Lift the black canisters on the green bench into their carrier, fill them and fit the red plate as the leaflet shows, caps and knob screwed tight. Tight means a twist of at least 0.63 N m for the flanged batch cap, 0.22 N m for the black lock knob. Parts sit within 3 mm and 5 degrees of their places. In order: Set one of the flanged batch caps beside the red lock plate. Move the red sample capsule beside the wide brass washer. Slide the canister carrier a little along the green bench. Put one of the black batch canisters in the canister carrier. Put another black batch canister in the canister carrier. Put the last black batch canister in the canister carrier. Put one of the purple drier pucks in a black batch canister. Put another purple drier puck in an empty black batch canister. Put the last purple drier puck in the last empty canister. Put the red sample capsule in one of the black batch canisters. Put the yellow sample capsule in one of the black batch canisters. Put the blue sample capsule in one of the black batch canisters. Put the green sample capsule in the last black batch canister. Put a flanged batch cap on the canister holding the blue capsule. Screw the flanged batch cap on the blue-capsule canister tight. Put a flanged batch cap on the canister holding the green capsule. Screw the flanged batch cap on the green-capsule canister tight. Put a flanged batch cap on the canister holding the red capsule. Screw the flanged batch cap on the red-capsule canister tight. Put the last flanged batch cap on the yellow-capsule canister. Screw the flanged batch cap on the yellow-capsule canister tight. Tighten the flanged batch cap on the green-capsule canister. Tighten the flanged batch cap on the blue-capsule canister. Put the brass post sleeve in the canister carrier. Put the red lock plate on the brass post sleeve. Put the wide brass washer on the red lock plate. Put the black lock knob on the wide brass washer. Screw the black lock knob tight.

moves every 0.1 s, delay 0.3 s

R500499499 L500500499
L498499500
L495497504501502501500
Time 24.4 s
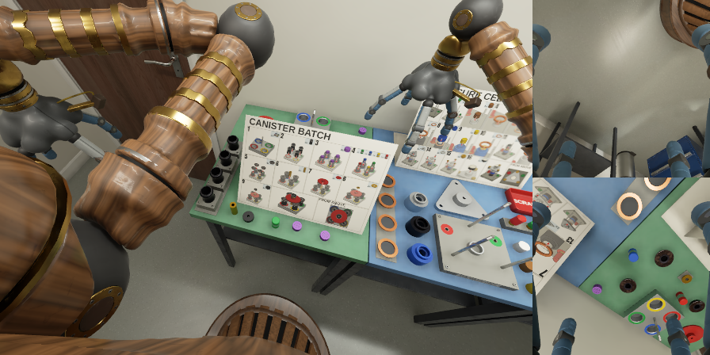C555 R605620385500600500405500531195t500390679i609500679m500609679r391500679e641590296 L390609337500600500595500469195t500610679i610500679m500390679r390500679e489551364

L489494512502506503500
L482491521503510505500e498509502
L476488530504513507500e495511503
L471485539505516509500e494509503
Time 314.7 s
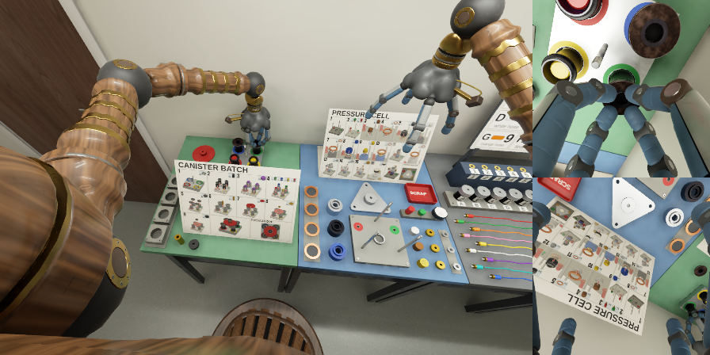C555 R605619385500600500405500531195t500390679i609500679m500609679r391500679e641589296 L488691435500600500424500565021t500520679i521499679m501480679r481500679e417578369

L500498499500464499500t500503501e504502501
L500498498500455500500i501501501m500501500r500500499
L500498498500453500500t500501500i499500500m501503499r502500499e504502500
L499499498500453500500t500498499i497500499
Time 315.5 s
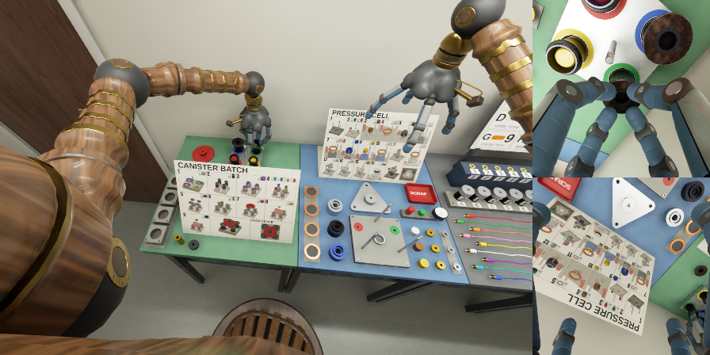C555 R605619384500600500405500531195t500390679i609500679m500609679r391500679e641589295 L488690434500600500401500514024t500522680i522500680m500479679r479500679e417578369

L500499498500453500500e506502501
L499500498500454500500
L500499499500454500500e506502501
L500499499500454500500
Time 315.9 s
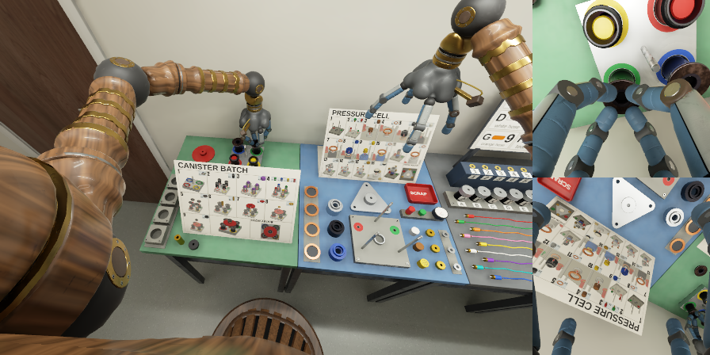C555 R605619384500600500405500531195t500390679i609500679m500609679r391500679e641589295 L488690434500600500417500445022t500521679i521500679m500479679r479500679e417577369

L500499499500454500500e506502501
L499499499500453500500
L500499499500453500500e505501500
L500499499500454500500
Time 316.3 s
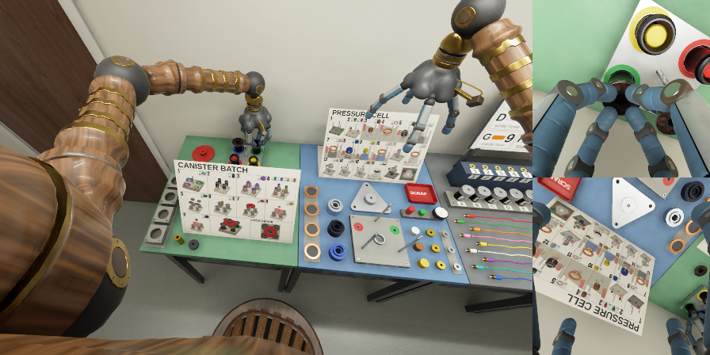C555 R605619385500600500405500531195t500390679i609500679m500609679r391500679e641589295 L488690434500600500473500404022t500521679i521500679m500479679r479500679e417576369

L500498499501454500500e505502501
L500499498501454500500e505499501
L500499499500454500500
L500500499500454500500e507503501
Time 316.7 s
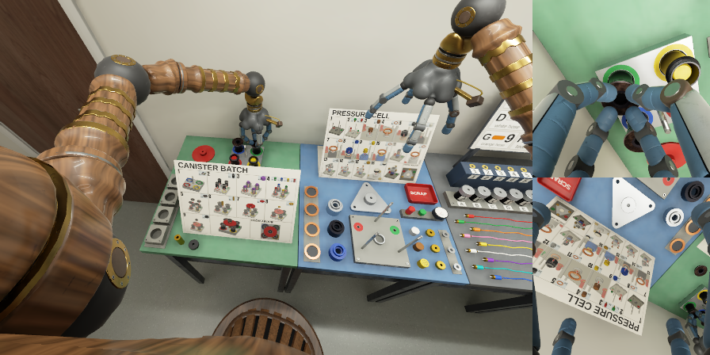C555 R605619385500600500405500531195t500390679i609500679m500609679r391500679e641589295 L488690434500600500544500410022t500521679i521500679m500479679r479500679e417576369

L500503498500454500500
L500504499500472500500
L499505498500509500500i500499500e507506501
L499507498500537500500e507508501
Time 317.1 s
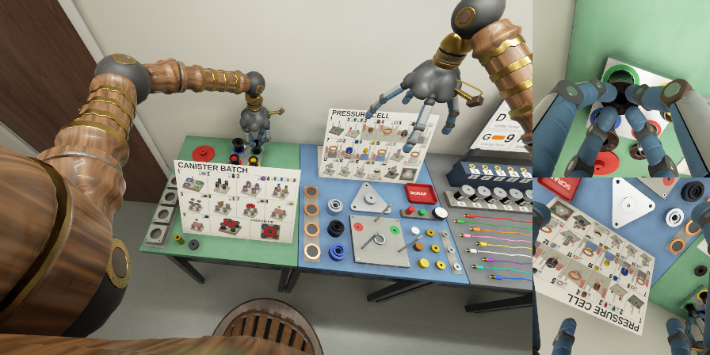C555 R605619385500600500405500531195t500390679i609500679m500609679r391500679e641589295 L488691434500600500592500462022t500521679i521500679m500479679r479500679e418576369

L499507498500547500500e505508500
L499507499500548500500e505509500
L499507499500548500500e505509500
L499507499500548500500t500502501m501499501e505509500
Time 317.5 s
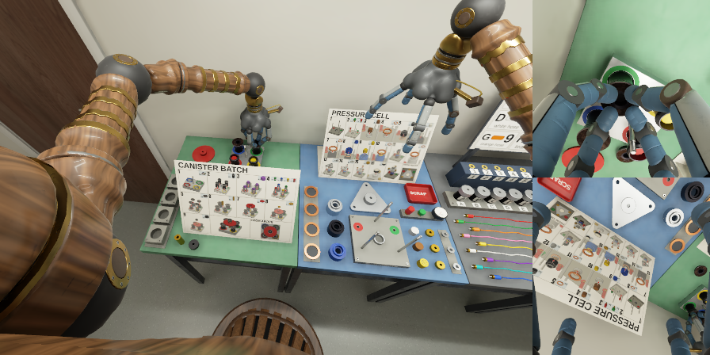C555 R605619385500600500405500531195t500390679i609500679m500609679r391500679e641589296 L488691435500600500583500444020t500519678i519500678m499480678r480500678e418576370

L499507499500548500500i502500501m502499501r500499501e505509500
L499507499501548500500e504509500
L499507499501548500500t500502501m502498501e504508500
L500507499500548500500i503500501r499498501e504508499
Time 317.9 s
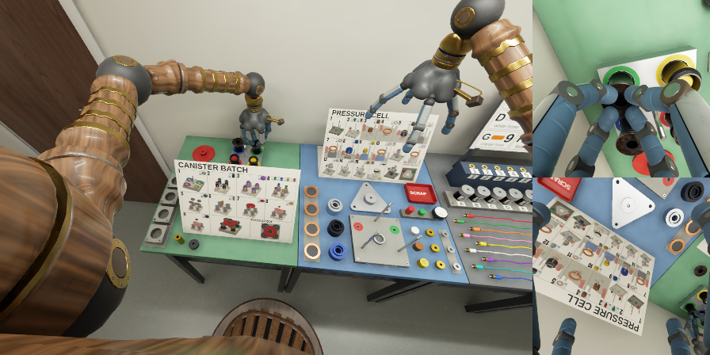C555 R605619385500600500405500531195t500390679i609500679m500609679r391500679e641589296 L488691435500600500525500403019t500519678i519500678m499481678r480501678e418577370

L500507499500548500500t500502501e504509499
L500507499501548500500m501497501e504508500
L500507499501548500500r498497501e504508500
L500507499500535500500e505508500
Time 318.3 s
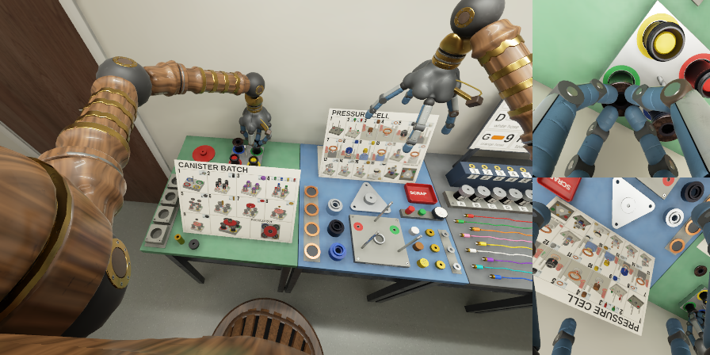C555 R605619385500600500405500531195t500390679i609500679m500609679r391500679e641589296 L488691435500600500455500411019t500520678i520500678m500481678r481501678e418577370

L500507499500516499500i503500502m501497502
Lt500502502m500497502r497498502
hold
Lm500496502
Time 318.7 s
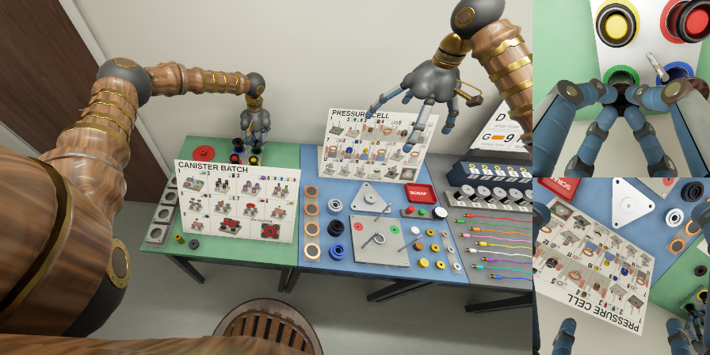C555 R605619385500600500405500531195t500390679i609500679m500609679r391500679e641589296 L488691435499600500414499450020t500520678i520500678m501481678r481500678e418578370

L501507499500513500500
L501507499500533499500r496500501e505507500
L500507499500545499500t500502501e504507500
L500507499501548499500m500496502e503508500
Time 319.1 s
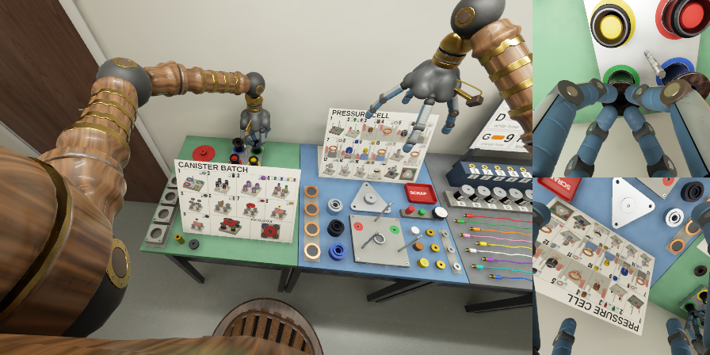C555 R605619385500600500405500531195t500390679i609500679m500609679r391500679e641589296 L488691435499600500410499457020t500520679i520500679m501480679r481499679e418578370

L499507498500548499500e502508499
L499507497500548500500e504508500
L498507498500548500500e503508499
L499506498500548500500i502504501e503508499
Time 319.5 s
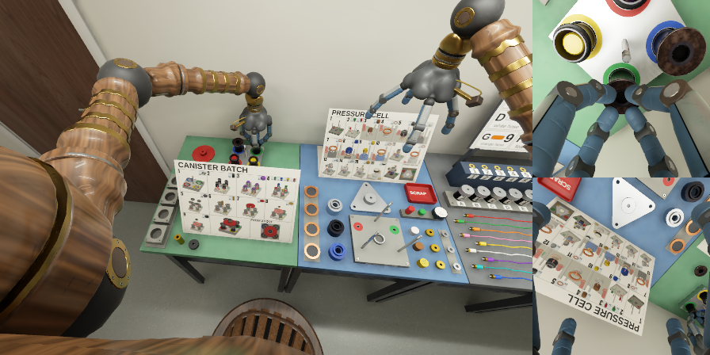C555 R605619385500600500405500531195t500390679i609500679m500609679r391500679e641589296 L488691435500600500403500525020t500520679i520497679m499480679r479500679e418578370

L498504498500548500500e502506499
L498502498500530500500i502504501m503497501e503504500
L498500498500492500500m504497501r499500501
L498498498500464500500m505498501e504501501
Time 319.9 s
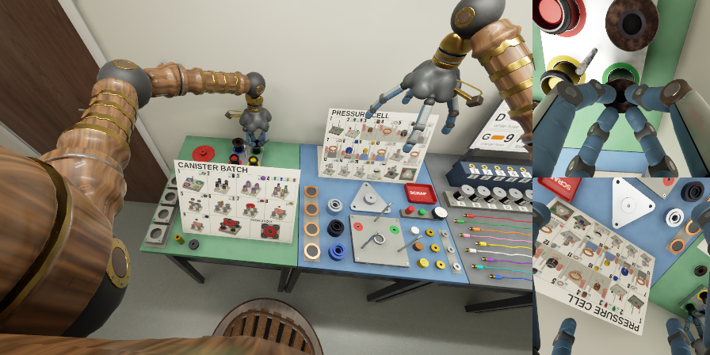C555 R605619385500600500405500531195t500390679i609500679m500609679r391500679e641589296 L488691435500600500444500583021t500520679i521499679m498479679r479500679e417578369

L499498498500455500500t500502500
L500498499500454500500t500500499i499499500m500501500r501501500e506502501
L500499498500453500500t500499499i499498499m498502499r502501499
L500499499500453500500t500498500i498498499e506502501
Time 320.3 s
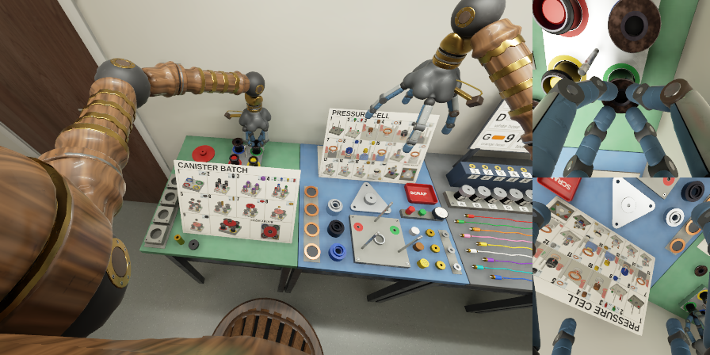C555 R605619385500600500405500531195t500390679i609500679m500609679r391500679e641589295 L488691434500600500417500556026t500522680i522502680m502477680r478499680e417578369

L500500498500454500500m498502499
L500499499500454500500t500499500e506502501
L499499498500454500500
L499499499500454500500e507502502
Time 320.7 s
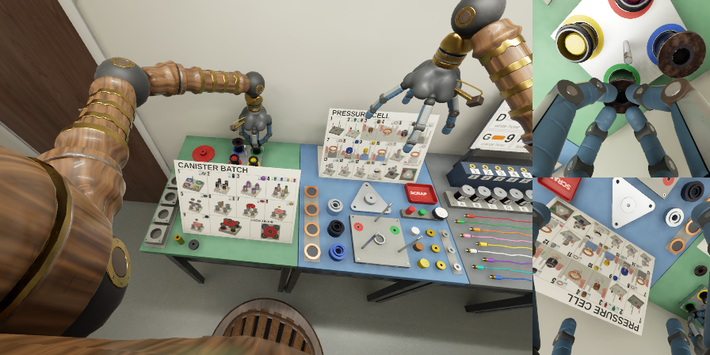C555 R605619384500600500405500531195t500390679i609500679m500609679r391500679e641589295 L488690434500600500401500487022t500521679i520500679m500479679r479500679e417577369

L500499499500453500500
L500498499500453500500e506502501
L500499499500454500500
L500499499500454500500e506502501
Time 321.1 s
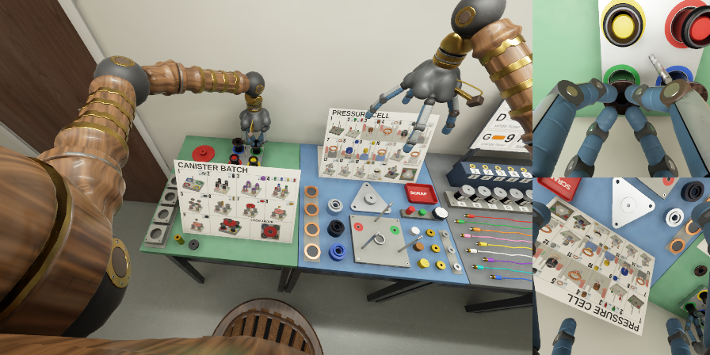C555 R605619384500600500405500531195t500390679i609500679m500609679r391500679e641589295 L488690434500600500434500425021t500520679i520500679m500479679r479500679e417577369

L500499498500454500500
L500499499501454500500e507501502
L500499499501453500500
L500498499500453500500e506502501
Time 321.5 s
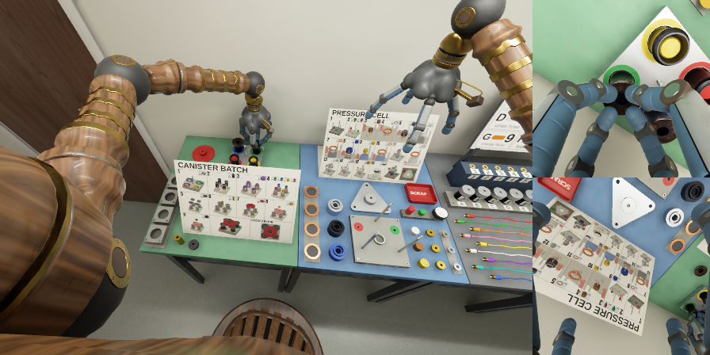C555 R605619384500600500405500531195t500390679i609500679m500609679r391500679e641589295 L488690434500600500500500400021t500520679i520500679m500479679r479500679e417576369

L499500498500454500500
L500499499500454500500e505501500
L500501498500454500500
L500503499500454500500e509504502
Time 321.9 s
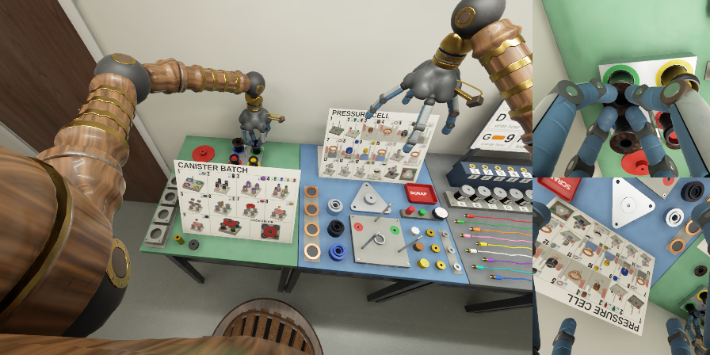C555 R605619384500600500405500531195t500390679i609500679m500609679r391500679e641589295 L488690434500600500567500425021t500520679i520500679m500479679r479500679e418575369

L500505498500472500500
L500505499501509500500
L500506498500536500500e504509499
L499507498500545500500r500499500e505509500
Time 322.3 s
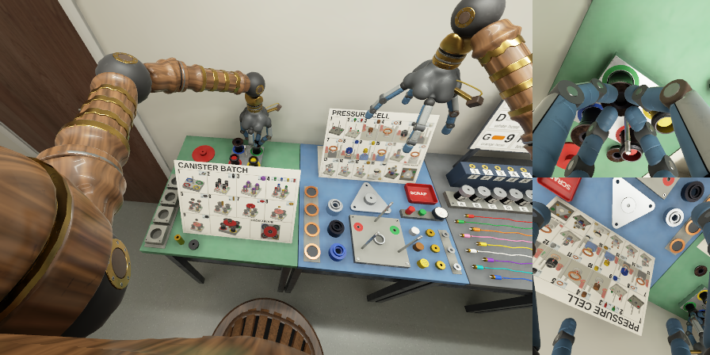C555 R605619385500600500405500531195t500390679i609500679m500609679r391500679e641589295 L488691434500600500597500477020t500519679i520501679m500480679r480500679e419575370

L499506499500547500500t500502501i502500501m502499501r499497501e505508500
L499504499500548500500t500503501i502501501r499496501e504507500
L498500499497543499500t500508501i507501501m502493501r494497501e507508501
L497493501488525496500t500515501i514502501m502486501r487497501
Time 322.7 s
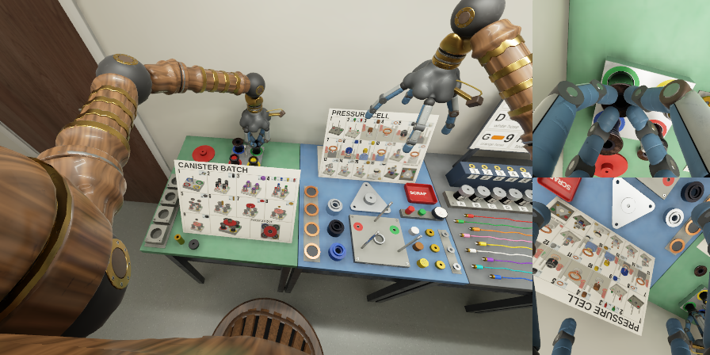C555 R605619385500600500405500531195t500390679i609500679m500609679r391500679e641589296 L488691435500600500567500425017t500518678i519499678m499481678r481502678e418576370

L499489502483508494500t500518500i521501500m502478500r479498500
L500491500489501495500t500516500i518500500m500481500r482500500
L500498498t500510500i512500500r487501500
L499506497
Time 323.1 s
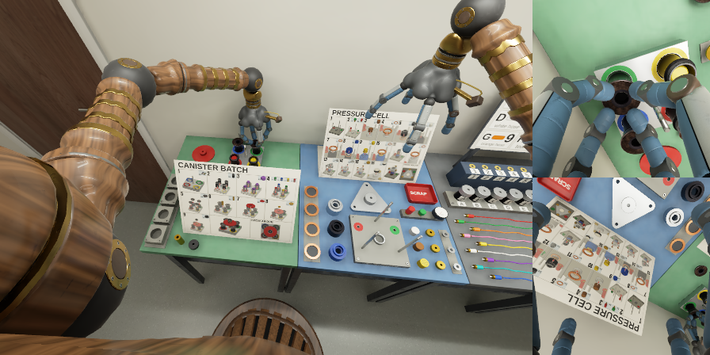C555 R605619385500600500405500531195t500390679i609500679m500609679r391500679e641589295 L488689434504599485532484407044t500533679i531500679m501469679r470498679e422580369

L499512498r498501500
L500511499
L501508499t500496500i496500500m499503500r503501500
Lt500495500m499504500r504500500
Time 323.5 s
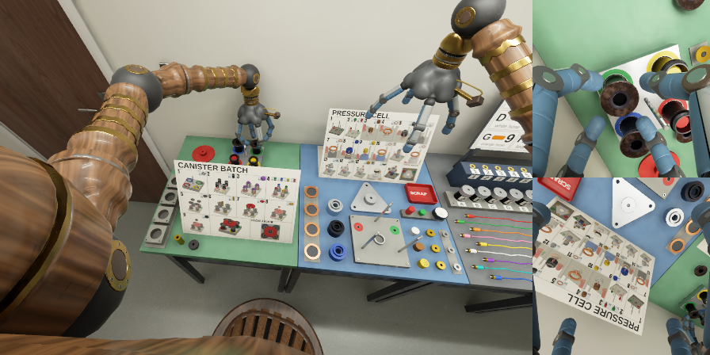C555 R605619384500600500405500531195t500390679i609500679m500609679r391500679e641589295 L488691434506598482532481407066t500543679i543500679m501457679r457499679e423583369

Lt500495500i495500500m500504500r504500500
Lt500495500i495500500m500504500r504500500
Lt500495500i495500500m500504500r504500500
Lt500495500i495500500m500504500r505500500
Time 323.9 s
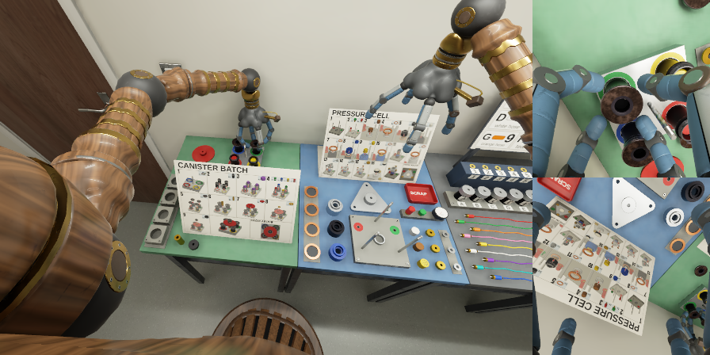C555 R605619384500600500405500531195t500390679i609500679m500609679r391500679e641589295 L488694434506598482532481407058t500538679i539500679m500460679r461500679e424585369

Lt500495500i495500500m500505500r500501500
Lt500495500i495500500m500499500r499500500
Lt500498499i497500499m500503499r504500499
Lt500490495i485500493m500517493r519500493
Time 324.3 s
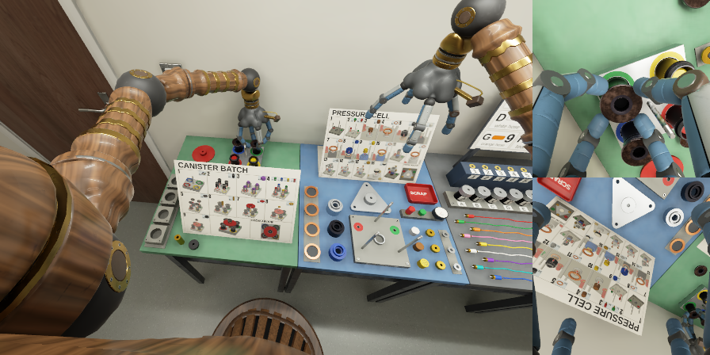C555 R605619384500600500405500531195t500390679i609500679m500609679r391500679e641589295 L488693434506598482532481407049t500532679i534500679m500464679r463500679e424585369

Lt500482490i473500485m500530485r531500485
Lt500479488i467500480m500534481r536499481
Lr534498481
Li469498482m499530483
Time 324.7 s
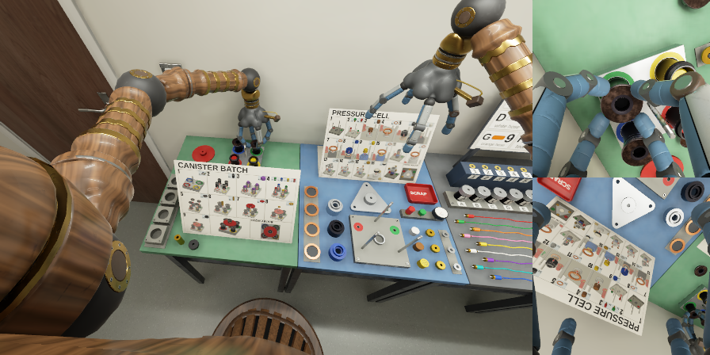C555 R605619384500600500405500531195t500390679i609500679m500609679r391500679e641589295 L488693434506598482532481407039t500526677i532502678m501468678r465502679e424585369

Lt500481489i472497485m498530483
L499501498i472497485
Lr532498483
hold
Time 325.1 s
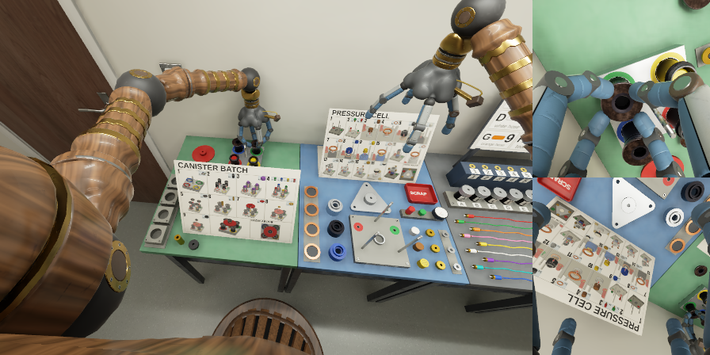C555 R605619385500600500405500531195t500390679i609500679m500609679r391500679e641589295 L488693435507598482532481407039t500526677i528503676m503468677r467502677e424584369

Lt500483490m498530483
L500499498500500500500t500499500m498526485
L500499498t500502502
Li473494484
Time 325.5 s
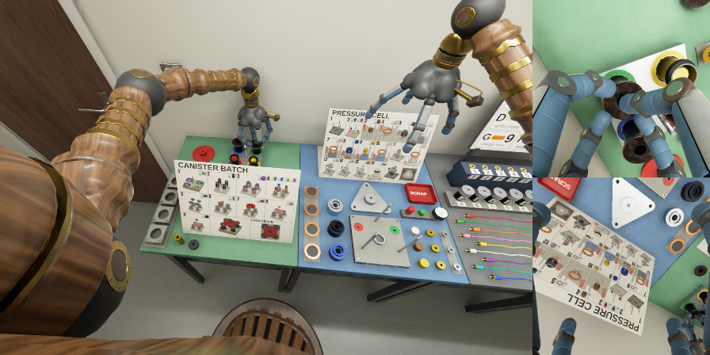C555 R605619385500600500405500531195t500390679i609500679m500609679r391500679e641589295 L488693435506598483532481407016t500508666i527506676m502472676r470506676e424584369

hold
L500499498m498523487
hold
hold
L500500497i473494484m498517490
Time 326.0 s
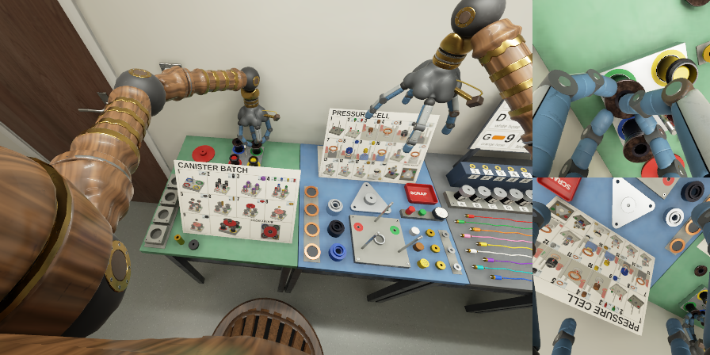C555 R605619384500600500405500531195t500390679i609500679m500609679r391500679e641589295 L488693435506598483532482407015t500510668i527507676m502476673r469508677e424584369

hold
Lt500502501i476496486m498515492r527496485
Lt500513506i489496494m498503499r514496493
Lt500525509i507496501m498486505r497496500
Lt500527509i515496503m498479507r489496502
Li517496503m497478507r487495502
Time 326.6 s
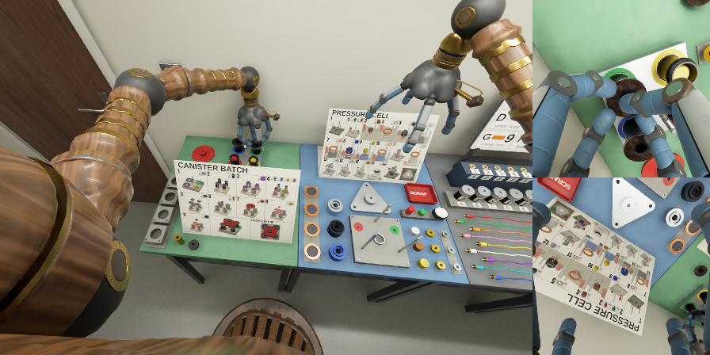C555 R605619384500600500405500531195t500390679i609500679m500609679r391500679e641589295 L487692435506598483532482407015t500514670i527506676m502479672r469507677e424584369

Li511498502m498481505r490496502
Lt500503500i504499500m499494501r497497500
Lm500501500r500499500
L500500498i499500500m500504499
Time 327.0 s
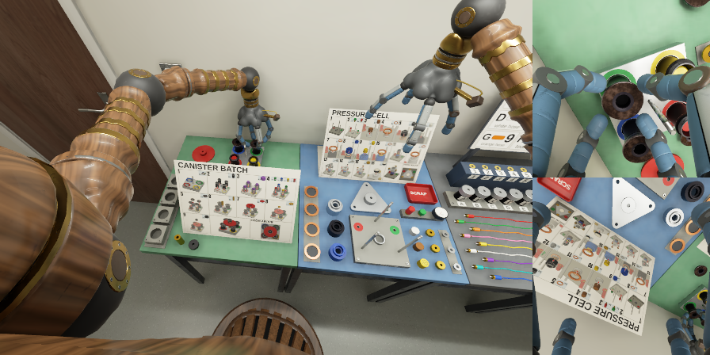C555 R605619384500600500405500531195t500390679i609500679m500609679r391500679e641589295 L488693435506598483532481407064t500541679i542500679m500457679r458501679e424584369

L501502496
L501503496
hold
hold
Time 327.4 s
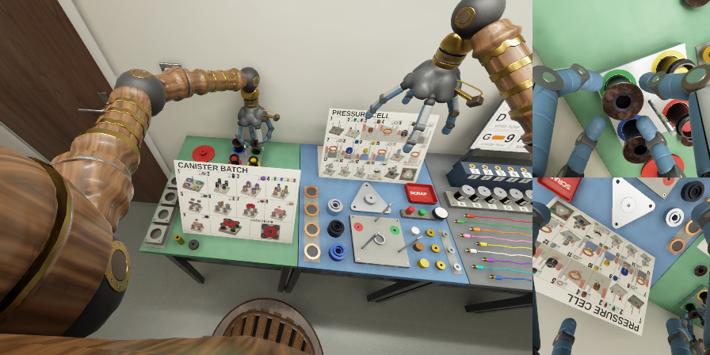C555 R605619384500600500405500531195t500390679i609500679m500609679r391500679e641589295 L488693435506598482532481407065t500542679i542500679m500458679r458500679e424585369

Lt500498500i498500500m500502500r502500500
Lt500495500i495500500m500505500r505500500
hold
Lt500495500i495500500m500505500r505500500
Lt500495500i495500500m500505500r505500500
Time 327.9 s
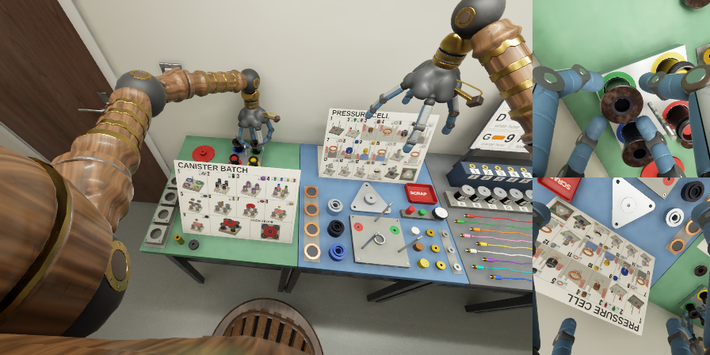C555 R605619384500600500405500531195t500390679i609500679m500609679r391500679e641589295 L488694434506598482532481407060t500540679i540500679m500460679r460500679e424585369

Lt500495500i495500500m500505500r501500500
Lt500495500i495500500m500505500
Lt500497499i495500498m500505498r507500498
Lt500488494i483500491m500518491r521500491
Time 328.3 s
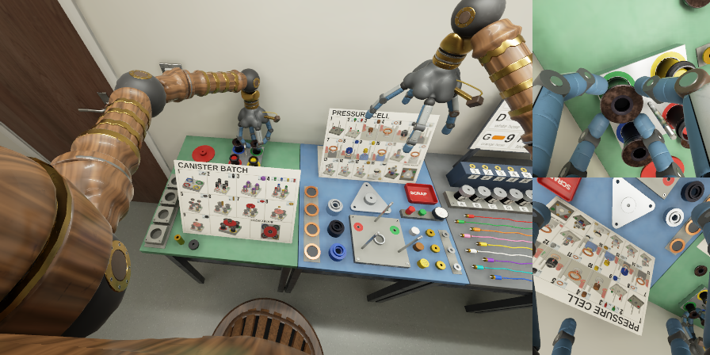C555 R605619384500600500405500531195t500390679i609500679m500609679r391500679e641589295 L488694434506598482532481407050t500534679i534500679m500465679r463500679e424585369

Lt500480489i471500484m500530483r532500484
Lt500477487i467500480m500534480r536500480
L500499499500500501500t500483491m500530483
Li467498481r534499481
L499499500501500500500t500482490i468497482
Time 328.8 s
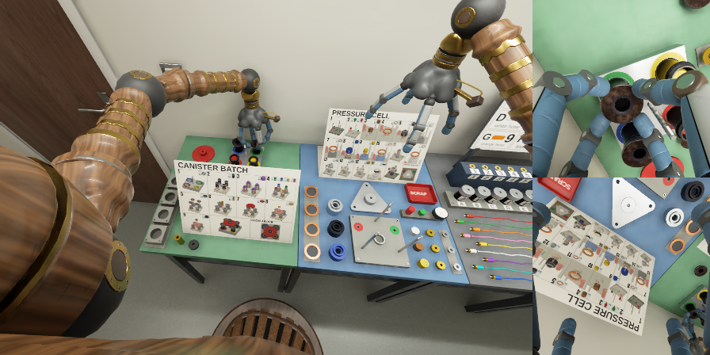C555 R605619385500600500405500531195t500390679i609500679m500609679r391500679e641589295 L488694434506598482532481407038t500527676i532502678m500470677r465501679e424585369

Lm499527484
hold
hold
L500503498
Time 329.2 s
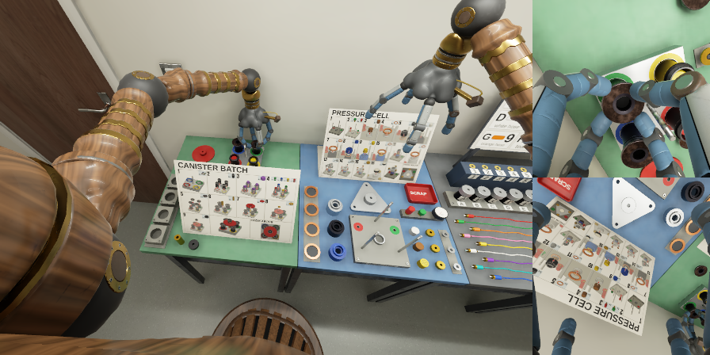C555 R605619385500600500405500531195t500390679i609500679m500609679r391500679e641589295 L488694434506598481532480407037t500528676i532502678m500471677r465502678e425585369

L501507496
L501511494
L501515493i468501482m500527485
L501519492t500484492i468501482m501529484
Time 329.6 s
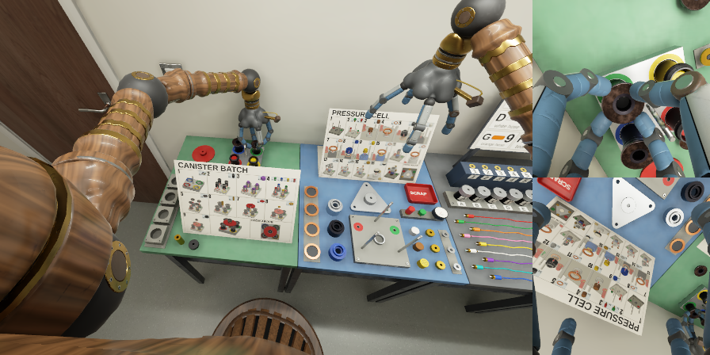C555 R605619385500600500405500531195t500390679i609500679m500609679r391500679e641589296 L488694434506598481532480407036t500527676i532500678m500471676r466501678e425586369

L501521492
Lt500489497m501533482
L499519495
hold
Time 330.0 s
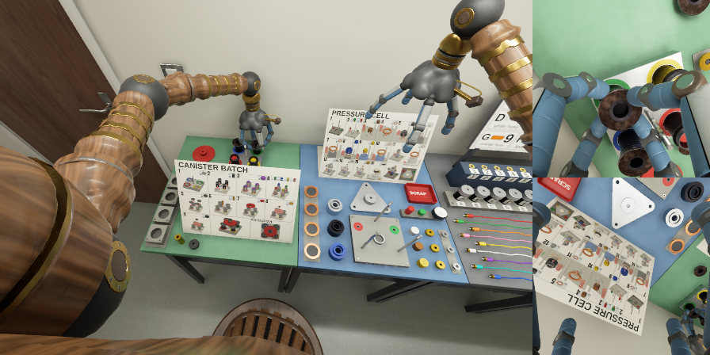C555 R605619385500600500405500531195t500390679i609500679m500609679r391500679e641589297 L489696433507598481532479407036t500522671i530498677m499467678r467497678e425588370

hold
L499519494502508502500
L499519494502516502500e513508501
L499519494501519501500e515507501
L499519494501520501500
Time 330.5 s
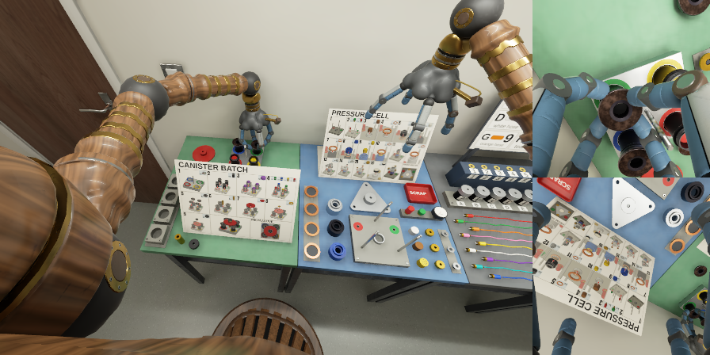C555 R605619386500600500405500531195t500390679i609500679m500609679r391500679e641589297 L489696433507598481527480406037t500522671i530497677m497466678r467497678e425588370

L498519494502520502500
L498519494502519501500
L498519495502520501500
L498519495502520501500
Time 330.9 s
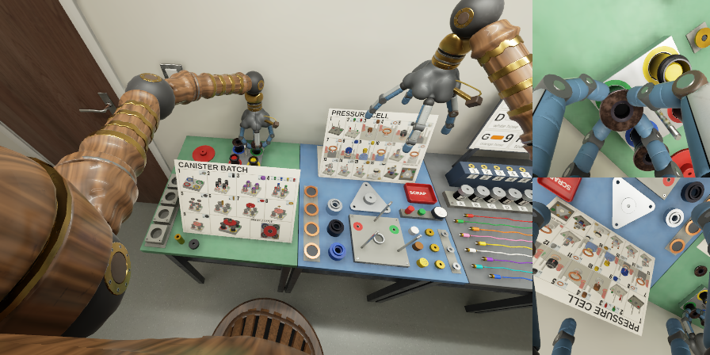C555 R605619385500600500405500531195t500390679i609500679m500609679r391500679e641589297 L489696433501598479501479402036t500522671i529496677m492466677r466500679e429587371

L497519495502520500500
L497519496502520500500e506506499
L497519496502516500500e505505499
L497519496502511499500
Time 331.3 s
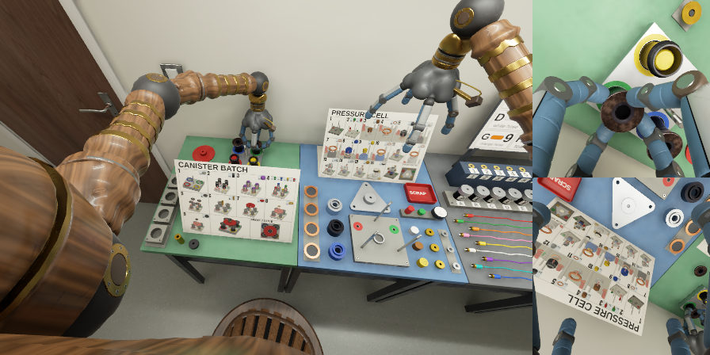C555 R605619386500600500405500531195t500390679i609500679m500609679r391500679e641589297 L489696433495598480475479406035t500521670i527494676m486467677r465502679e432587371

L496519497502509499500
L496519497502509499500
L496519497503509499500
L497518497503509500500
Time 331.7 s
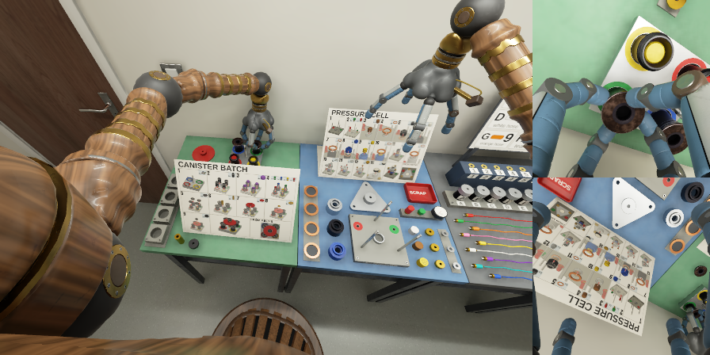C555 R605619386500600500405500531195t500390679i609500679m500609679r391500679e641589297 L488696433492598481460479411034t500521669i525493676m485467677r464504679e433586372

L497518497502509500500
L496518497502509499500
L496518497502509498500
L497518497502509499500
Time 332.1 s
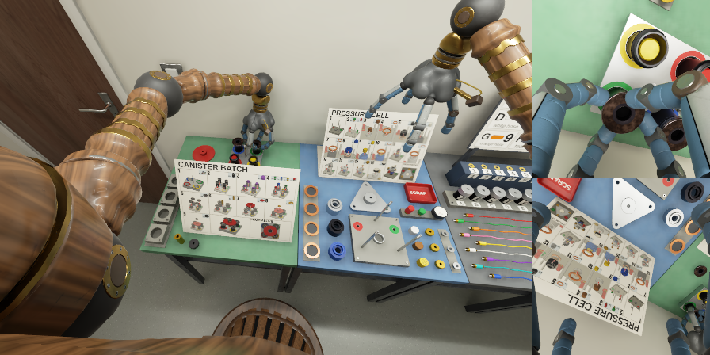C555 R605619386500600500405500531195t500390679i609500679m500609679r391500679e641589297 L488696433489598481452479415034t500520669i525492675m484467677r464504680e434586372

L497518497503509499500
L497518497503509499500
L497518498502513498500
L497518498502518498500e500506499
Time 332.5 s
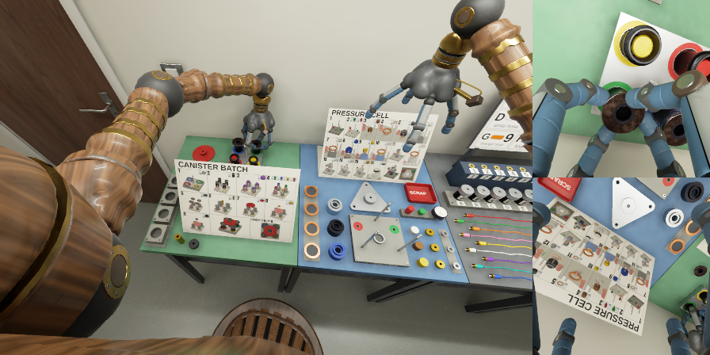C555 R605619386500600500405500531195t500390679i609500679m500609679r391500679e641589297 L488696433488598483444479420034t500520669i525492676m485467677r464504680e434586372

L498518498502520498500e500504499
L498518498502520498500e499506499
L498518498502513498500
L499518498502506498500
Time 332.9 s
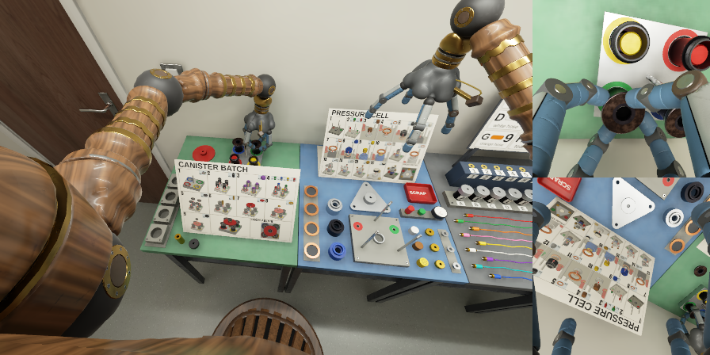C555 R605619386500600500405500531195t500390679i609500679m500609679r391500679e641589297 L488696433484598486428479434034t500520669i525492676m485467677r464504680e434584372

hold
L499518498
L499517498501501497500
L500512501501495497500
